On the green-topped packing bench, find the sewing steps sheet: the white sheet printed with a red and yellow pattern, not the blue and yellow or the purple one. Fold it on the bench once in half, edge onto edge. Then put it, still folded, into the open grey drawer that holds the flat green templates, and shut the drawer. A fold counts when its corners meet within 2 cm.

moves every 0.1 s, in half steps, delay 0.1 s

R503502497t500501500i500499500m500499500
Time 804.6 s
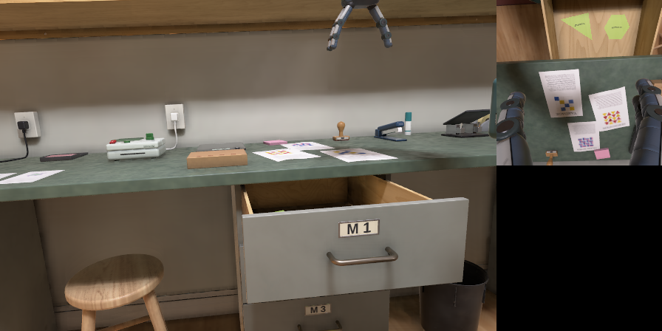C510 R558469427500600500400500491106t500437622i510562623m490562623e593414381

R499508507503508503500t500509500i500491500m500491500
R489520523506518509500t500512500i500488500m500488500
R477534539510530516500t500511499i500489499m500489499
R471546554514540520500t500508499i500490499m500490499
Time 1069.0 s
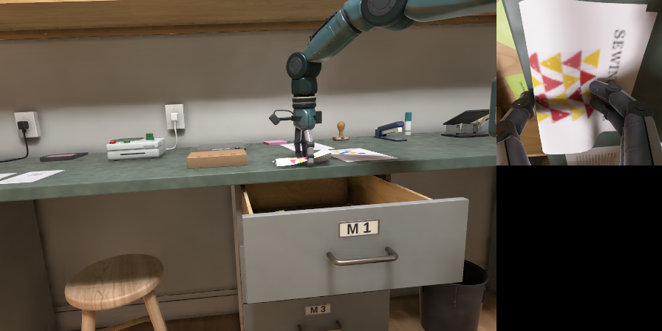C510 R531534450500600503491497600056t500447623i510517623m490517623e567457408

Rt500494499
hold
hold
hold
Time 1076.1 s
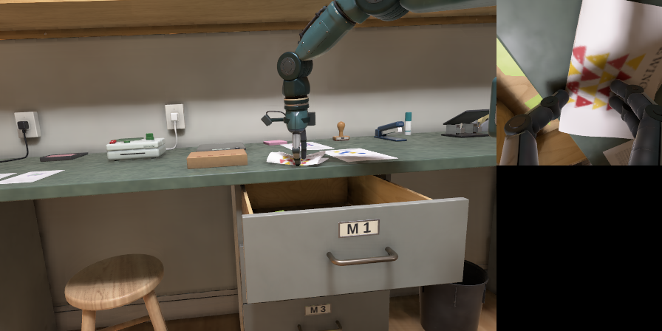C510 R526534445504599513526486596041t500482622i510537623m490537624e562453402

hold
Ri500493500m500492500
hold
hold
hold
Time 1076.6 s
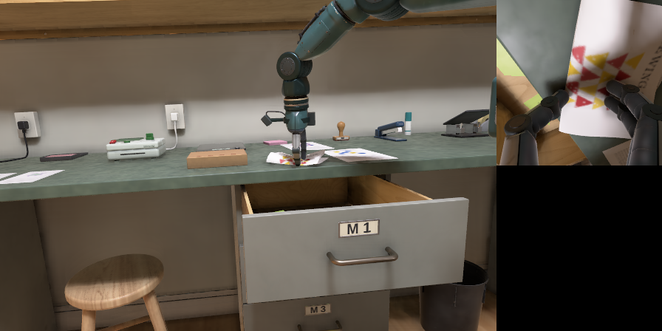C510 R526534445504599513526486596035t500482622i510532623m490531624e562453402

hold
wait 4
R501494499
R501488499
R503482500
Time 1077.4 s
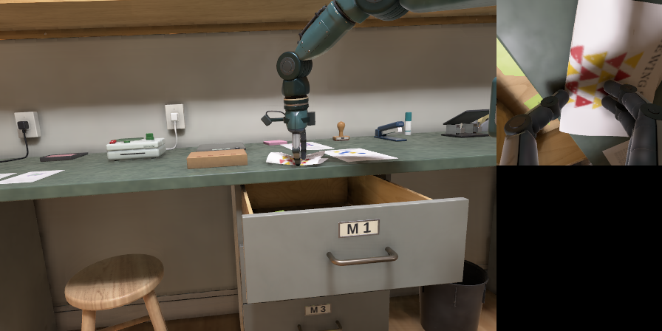C510 R526534445504599513526486596034t500482622i510531623m490530624e562453402

R503478500
R503474500
R503476500
R503502497
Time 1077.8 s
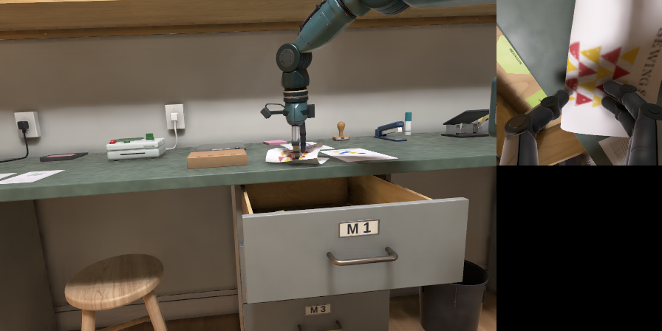C510 R526529446504599513526486595033t500482622i510531623m490530624e563450402

hold
hold
hold
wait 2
R503492500
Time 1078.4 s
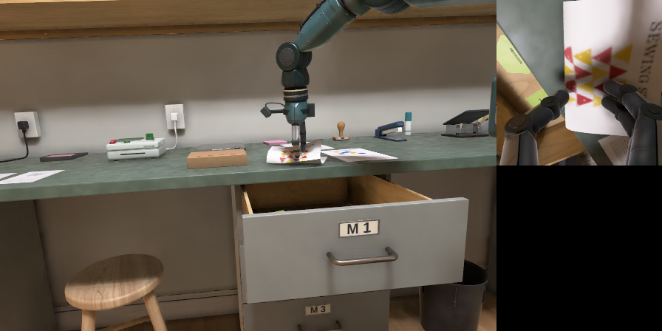C510 R526529446504599513526486596033t500482622i510531623m490530624e563450402

R503486500
R504484499
R504486499
hold
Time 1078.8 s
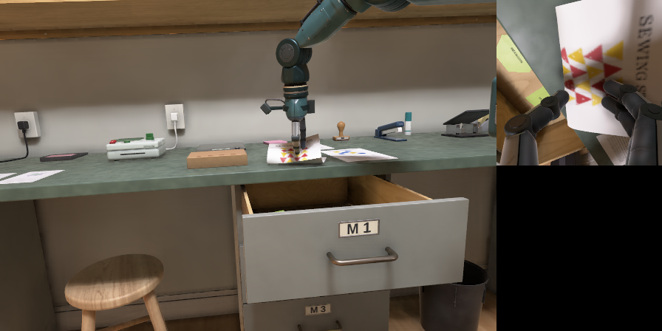C510 R526526446504599513526486596033t500482622i510531623m490530624e563449402

hold
R503500497
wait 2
Ri500510500m500509500
Ri500514500m500515500
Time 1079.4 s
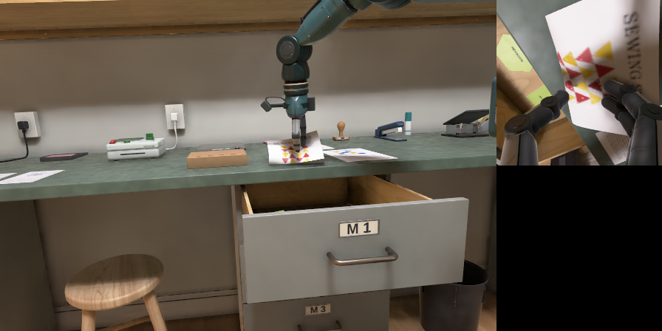C510 R526525446504599513526486596034t500482622i510531623m490530624e563448401

hold
hold
hold
hold
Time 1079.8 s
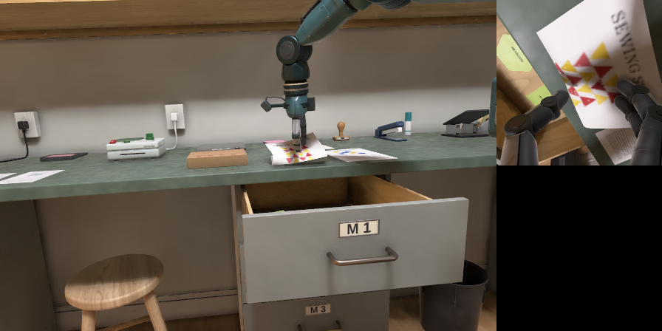C510 R526525446504599513526486596047t500482622i510544623m490544624e563448402

hold
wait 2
R507500496499492501500
R511498494496484501500
R516498493496476501500
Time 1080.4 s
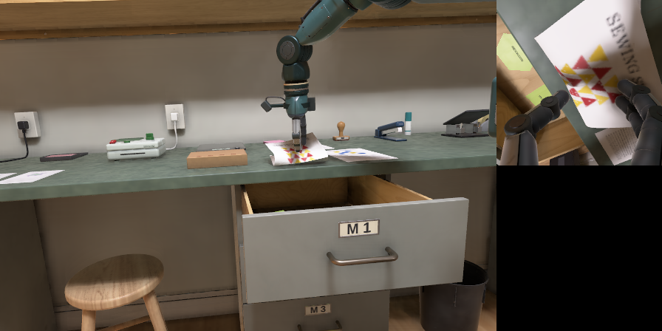C510 R527525446503599512522487597048t500483622i510544623m490544624e565447402

R517500489493472501500
R518500490494470500500
R518504490496472501500
R516508493496478501500
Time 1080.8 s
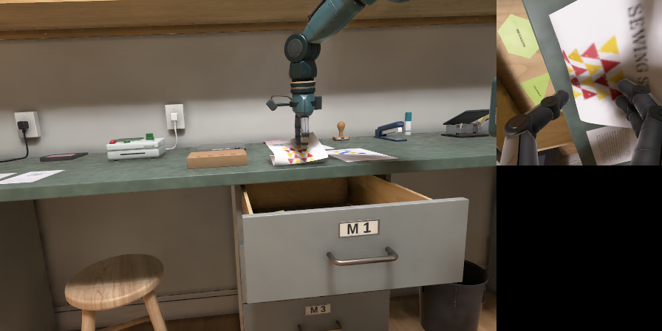C510 R530525444500600509501491600048t500483622i510544623m490544624e568444403

R513512493497484500500
R507518496
R503520497500498500500
R501520499
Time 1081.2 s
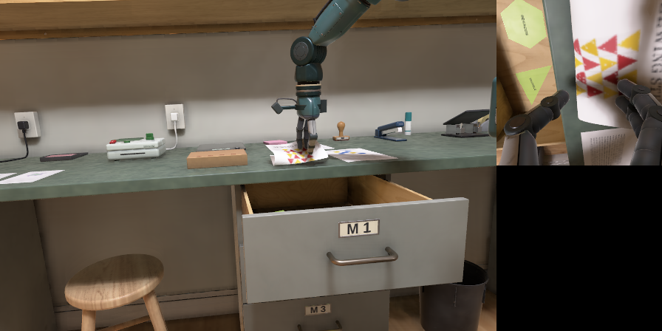C510 R532528443499600507492493599048t500483622i510544623m490544624e569445403

R501518499
R503516497
R503510497
R501506499
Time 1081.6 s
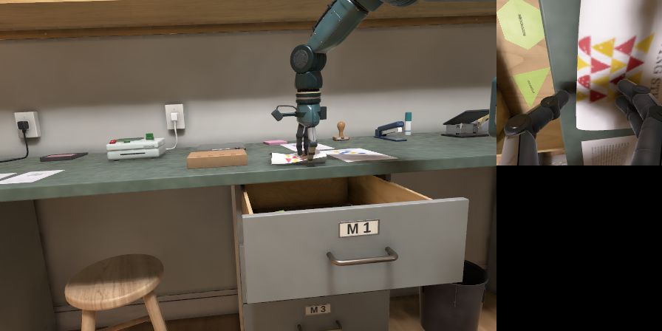C510 R532532443499600507491493599048t500483622i510544623m490544624e568447404

hold
hold
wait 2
Rt500510501
hold
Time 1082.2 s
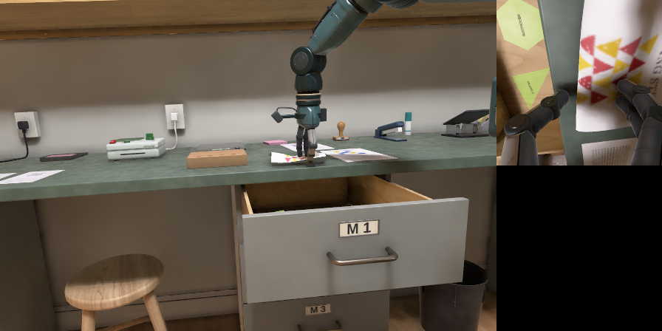C510 R532532443499600507491493599047t500483622i510544623m490544624e568448404

Rt500508500
hold
hold
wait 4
R503504497507500501500
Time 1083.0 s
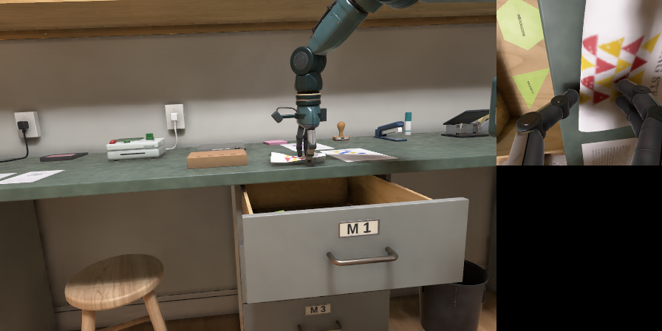C510 R532532443499600507491493599038t500492622i510544623m490544624e568448404

R503506497513500501500
R503506497516500501500
R503508497516500501500
R503506497511500500500
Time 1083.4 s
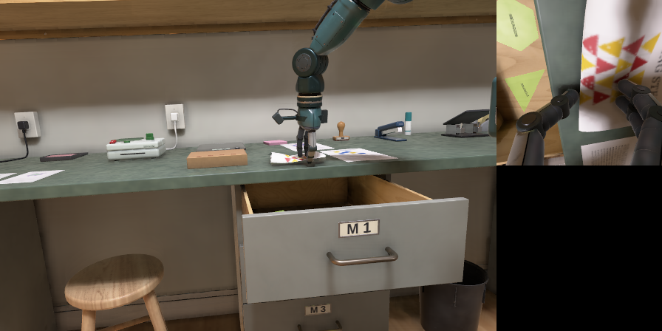C510 R532533443499599515492485599038t500492622i510544623m490544624e568445402

R500504497507500501500
R501500499500500500500
hold
hold
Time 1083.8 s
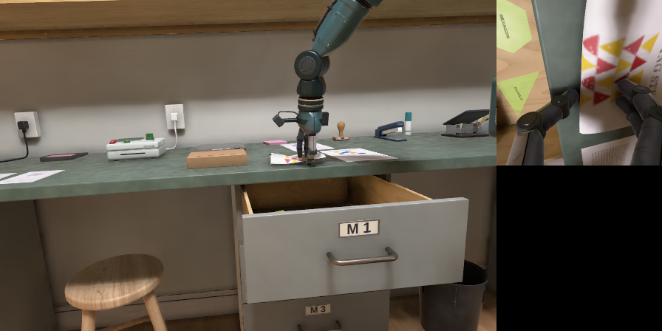C510 R532534443498598520492480598038t500492622i510544623m490544624e567445401

hold
hold
R503502497501500501500
R501504496504500501500
R500502497504500501500
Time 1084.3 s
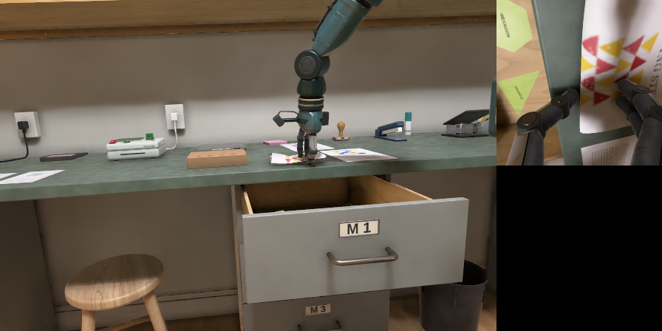C510 R532534443498598520492480598038t500492622i510544623m490544624e567444401

hold
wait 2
Ri500490500m500490500
hold
hold
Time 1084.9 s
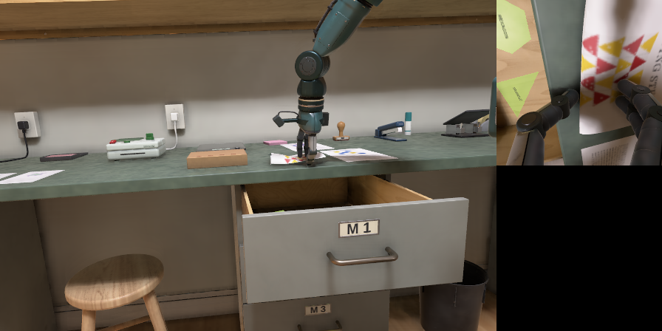C510 R532534443498598521492479597036t500492622i510543623m490543624e567444401

hold
hold
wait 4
Ri500515500m500516500
Ri500514500m500515500
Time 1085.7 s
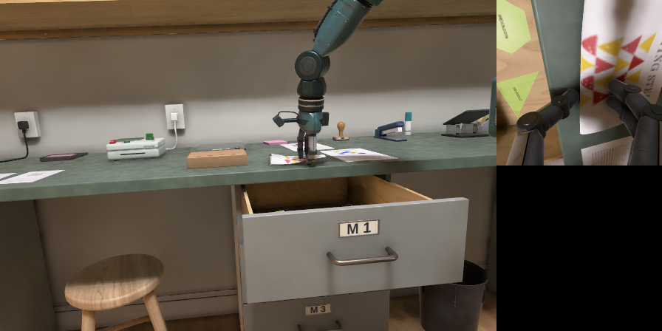C510 R532534443498598521492479597029t500492622i510535623m490535624e567444401

Ri500513500m500514500
Ri500510500m500511499
Ri500508500m500509499
Ri500508499m500508499
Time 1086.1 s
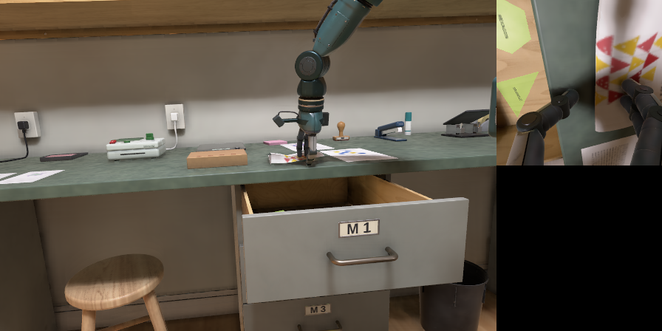C510 R532534443498598521492479597044t500492622i510550624m490551624e567444401

hold
Rm500502500
Ri500502500
hold
